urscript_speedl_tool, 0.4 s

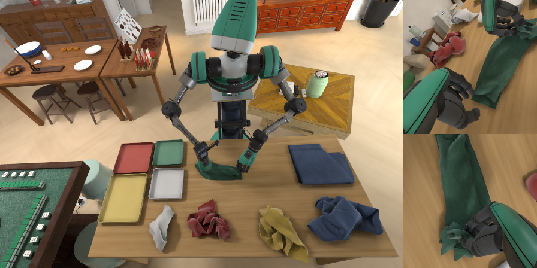R -83 1070 594, -29 83 48, 43 56 -71, 3, tips 17 36 125, 23 53 126, 4 54 126, -12 48 122, -28 49 110. L 146 1030 550, 0 100 0, 71 0 70, 26, tips 15 -26 124, 21 -68 125, 4 -68 125, -12 -68 122, -28 -70 109. Base. Camera 1108, -7 79 61, 100 9 0

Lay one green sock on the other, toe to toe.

speedl(in_tool([0.001, 0.010, 0.002, 0.04, -0.01, -0.01]), a=5) # right
rq_move(255) # right
set_thumb([0.000, 0.000, 0.000]) # right
set_index([0.000, 0.000, 0.000]) # right
set_middle([0.000, 0.000, 0.000]) # right
set_ring([0.000, 0.000, 0.000]) # right
set_little([0.000, 0.000, 0.000]) # right
speedl(in_tool([0.000, 0.000, 0.000, 0.00, 0.00, 0.00]), a=5) # left
rq_move(184) # left
set_thumb([0.000, 0.000, 0.000]) # left
set_index([0.000, 0.000, 0.000]) # left
set_middle([0.000, 0.000, 0.000]) # left
set_ring([0.000, 0.000, 0.000]) # left
set_little([0.000, 0.000, 0.000]) # left
set_base([0.000, 0.000, 0.000])
